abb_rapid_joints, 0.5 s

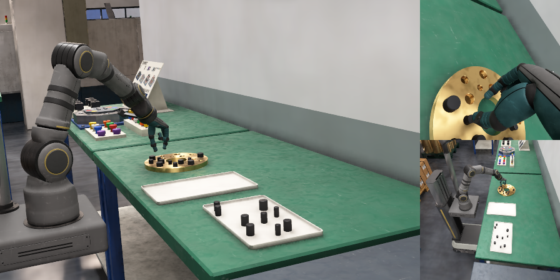R joints -21 18 22 104 -38 28 45, 450 309 59, 0 0 -100, 92 40 0, 16, tips 13 19 104, 13 58 106, 6 37 55. Torso joints 476. Base. Camera -62 -1412 441, 37 91 -20, 92 -38 -5
MoveAbsJ [-20.9,17.7,22.3,104.3,-37.6,27.6,45.3], vmax, fine, tool0;
g_MoveTo 15.5;
Set_thumb [12.9,19.0,104.5];
Set_index [12.8,57.5,105.6];
Set_middle [5.9,36.7,54.8];
Set_torso [475.7];
Set_base [0.0,0.0,0.0];

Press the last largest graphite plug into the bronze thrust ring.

MoveAbsJ [-5.1,18.0,22.3,101.3,-26.4,27.2,28.2], vmax, fine, tool0;
g_MoveTo 19.3;
Set_thumb [12.9,17.1,104.5];
Set_index [12.9,61.7,105.6];
Set_middle [5.2,36.6,62.4];
Set_base [-0.1,0.0,0.0];
